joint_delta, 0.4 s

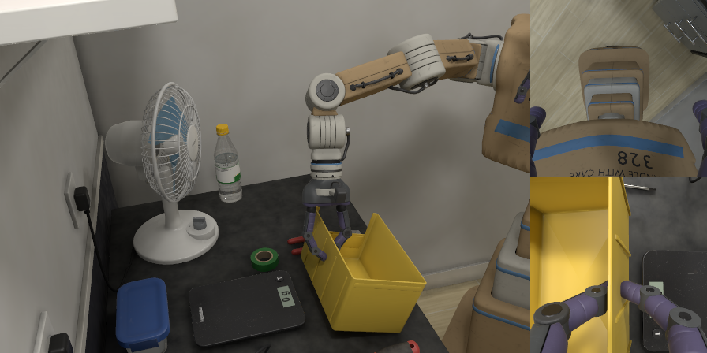R joints 114 0 123 53 70 10 -99, 600 -364 881, 38 19 -91, 68 -72 14, 0, tips 0 -6 146, 0 7 146. L joints 170 -17 -124 73 -22 85 -54, 281 -41 1123, 0 0 -100, 0 -100 0, 126, tips 0 75 146, 0 -74 147. Torso joints 382. Camera 1346 39 1565, -70 -50 -51, -54 84 -8

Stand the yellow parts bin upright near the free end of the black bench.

R554526503438549567555500t500524485i500467479
